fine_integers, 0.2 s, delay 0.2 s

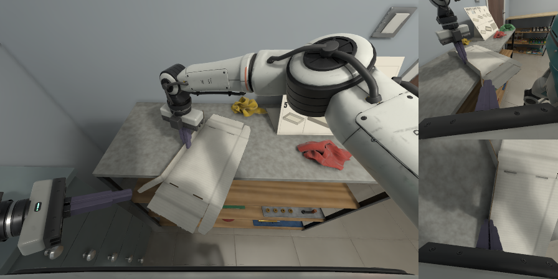R 505 86 921, 0 0 -100, -43 -90 0, 1. L 291 222 967, 42 -76 -50, -87 -48 -1, 0. Base. Head 0 49. Camera 148 0 1353, 66 0 -75, 0 -100 0
50497,8574,92147,-30635,6853,-40,104,29112,22190,96702,20295,-12004,11725,0,0,0,0,-1,8478

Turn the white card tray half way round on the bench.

52616,7359,92141,-29300,11309,-27,11,29113,22202,96700,20293,-12003,11728,0,15,-4,0,29,8466
